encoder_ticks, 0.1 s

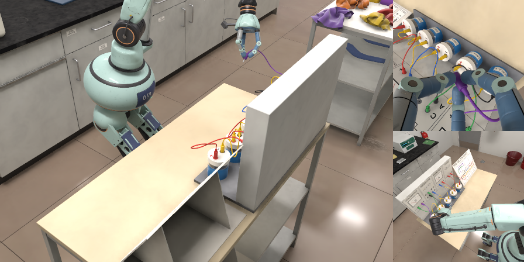R joints -18 11 95 -44 66 -35, 503 9 267, 26 -53 -81, 37 83 -42, 11, tips 0 -13 145, 12 5 145, -13 7 145. Torso joints 205. Base. Camera 994 -1332 984, -36 70 -61, 88 48 2
1838,2171,3131,1549,2796,1654,11,0,-13,145,12,5,145,-13,7,145,205,0,0,2048

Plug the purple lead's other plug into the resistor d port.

1832,2148,3162,1497,2767,1619,0,0,-12,145,7,4,143,-8,6,143,205,0,0,2048
